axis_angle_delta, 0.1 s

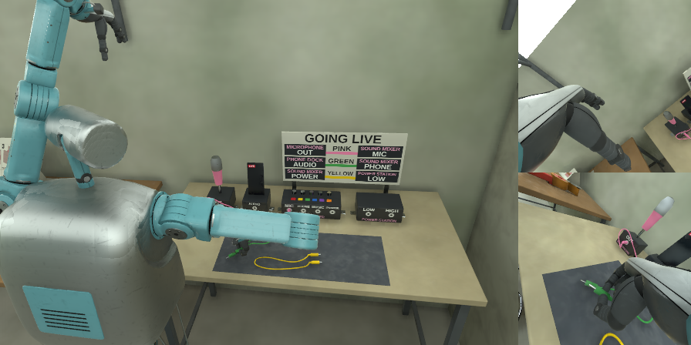R 350 -296 34, -8 15 -99, 84 54 1, 0, tips 18 35 105, 19 55 107, 7 44 63. L 392 30 769, 22 0 -97, -97 0 -22, 96, tips 15 12 123, 21 -106 124, 4 -106 125. Base. Camera -618 -588 967, 84 17 -51, 17 -98 -6

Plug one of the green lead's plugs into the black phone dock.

right position: 1.8 0.1 0.8; rotation: 0.02 0.01 -1.00 13.3; thumb: 0.2 1.4 -0.8; index: 0.3 -1.4 -0.8; middle: 0.0 0.0 0.0
left position: 0.0 0.0 0.0
base: 0.0 0.0 0.0
